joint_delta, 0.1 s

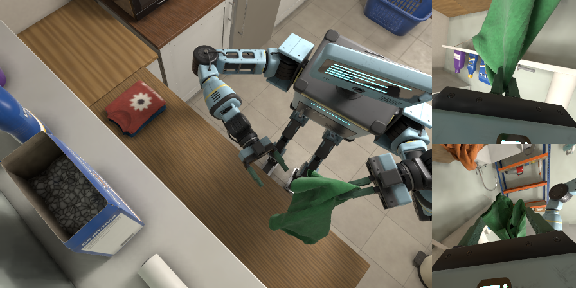R joints 125 56 -93 119 127 -6 -28, 512 -60 1210, 40 91 -6, -92 40 0, 90. L joints 133 24 -40 80 79 -81 16, 556 89 1480, 67 -66 -34, 70 72 -1, 7. Torso joints 430. Base. Camera 858 -67 2134, -33 -21 -92, -57 82 2

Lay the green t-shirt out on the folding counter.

R544448459497488544536492 L499500501500501500499498
